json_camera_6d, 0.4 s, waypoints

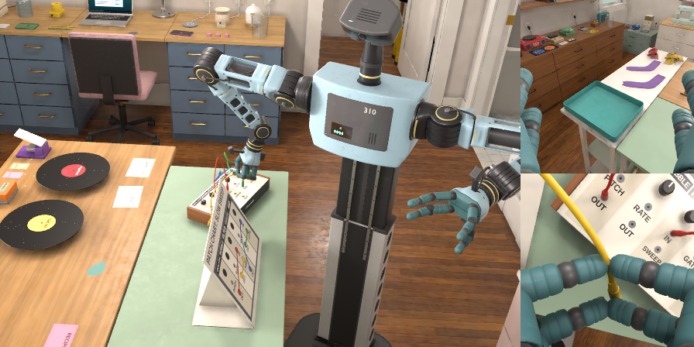R -68 18 2159, -32 81 49, -26 -57 78, 0, tips 19 -7 110, 19 9 110, -19 6 109, -19 -6 109. L 367 108 1219, -82 42 -40, -57 -46 68, 112, tips 19 66 131, 19 -66 131, -19 -66 131, -19 66 131. Base. Camera 1374, 2 -84 -54
{"right": {"position": [-0.068, 0.018, 2.159], "rotation": [-0.911, -0.123, -0.394, -0.259, -0.572, 0.779], "gripper": 0.000, "thumb": [0.019, -0.007, 0.110], "index": [0.019, 0.009, 0.110], "middle": [-0.019, 0.006, 0.109], "ring": [-0.019, -0.006, 0.109]}, "left": {"position": [0.367, 0.108, 1.219], "rotation": [-0.099, -0.784, -0.613, -0.567, -0.462, 0.682], "gripper": 0.112, "thumb": [0.019, 0.066, 0.131], "index": [0.019, -0.066, 0.131], "middle": [-0.019, -0.066, 0.131], "ring": [-0.019, 0.066, 0.131]}, "base": [0.000, 0.000, 0.000]}

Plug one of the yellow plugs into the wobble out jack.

{"right": {"position": [-0.075, 0.026, 2.176], "rotation": [-0.841, -0.363, -0.400, -0.136, -0.575, 0.807], "gripper": 0.000, "thumb": [0.019, -0.003, 0.107], "index": [0.019, 0.002, 0.106], "middle": [-0.019, 0.001, 0.106], "ring": [-0.019, -0.001, 0.107]}, "left": {"position": [0.367, 0.108, 1.219], "rotation": [-0.098, -0.783, -0.614, -0.568, -0.463, 0.681], "gripper": 0.112, "thumb": [0.019, 0.066, 0.131], "index": [0.019, -0.066, 0.131], "middle": [-0.019, -0.066, 0.131], "ring": [-0.019, 0.066, 0.131]}, "base": [0.000, 0.000, 0.000]}
